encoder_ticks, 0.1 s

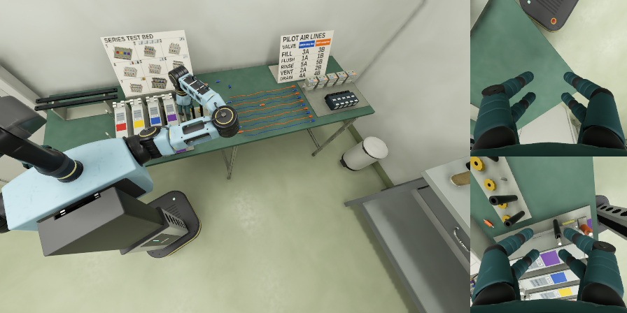R joints 63 119 -61 129 103 -85 -133, 286 -447 193, 2 1 -100, -83 56 -1, 43, tips 19 -30 131, 19 29 131, -19 23 130, -19 -23 130. L joints 86 65 -81 136 92 -95 13, 339 195 165, 0 0 -100, -53 85 0, 43, tips 19 29 131, 19 -30 131, -19 -29 131, -19 29 131. Torso joints 728. Base. Camera -337 -260 966, 31 -30 -90, -55 -83 9
2765,3397,1356,3511,3223,1080,536,43,19,-30,131,19,29,131,-19,23,130,-19,-23,130,3022,2787,1125,3591,3099,970,2190,43,19,29,131,19,-30,131,-19,-29,131,-19,29,131,728,0,0,2048

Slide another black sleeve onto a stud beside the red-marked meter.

2725,3362,1381,3467,3209,1080,843,42,19,-30,131,19,28,131,-19,29,131,-19,-29,131,3022,2787,1126,3593,3100,970,2191,43,19,30,131,19,-30,131,-19,-29,131,-19,29,131,728,0,0,2048
